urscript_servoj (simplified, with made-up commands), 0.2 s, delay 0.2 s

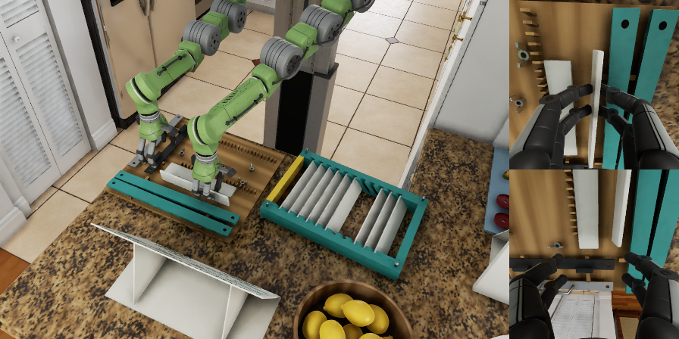R joints 1 29 49 18 43 -124 43, 627 -203 96, -7 0 -100, 100 1 -7, 89, tips 18 -52 147, 18 53 146, -18 52 146, -18 -52 147. L joints -18 67 -1 13 152 94 -9, 670 1 51, 1 -1 -100, 100 1 1, 3, tips 19 11 144, 18 -9 144, -18 -10 144, -18 9 144. Torso joints 839. Base. Camera 1399 477 1053, -63 -28 -72, -44 90 3
right: servoj([0.0092, 0.5023, 0.8615, 0.3101, 0.7583, -2.1670, 0.7422])
right: rq_move(76)
right: set_thumb([0.018, -0.052, 0.147])
right: set_index([0.018, 0.053, 0.146])
right: set_middle([-0.018, 0.052, 0.146])
right: set_ring([-0.018, -0.052, 0.147])
left: servoj([-0.3209, 1.1667, -0.0168, 0.2309, 2.6538, 1.6366, -0.1642])
left: rq_move(248)
left: set_thumb([0.019, 0.011, 0.144])
left: set_index([0.018, -0.009, 0.144])
left: set_middle([-0.018, -0.010, 0.144])
left: set_ring([-0.018, 0.009, 0.144])
set_torso([0.839])
set_base([0.000, 0.000, 0.0000])

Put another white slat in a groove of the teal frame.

right: servoj([0.0096, 0.5042, 0.8584, 0.3096, 0.7579, -2.1653, 0.7410])
left: servoj([-0.3193, 1.2068, -0.0616, 0.2176, 2.6630, 1.6206, -0.1595])
left: rq_move(255)
left: set_thumb([0.019, 0.007, 0.143])
left: set_index([0.018, -0.004, 0.141])
left: set_middle([-0.018, -0.002, 0.141])
left: set_ring([-0.018, 0.004, 0.142])
set_base([0.000, 0.000, 0.0001])
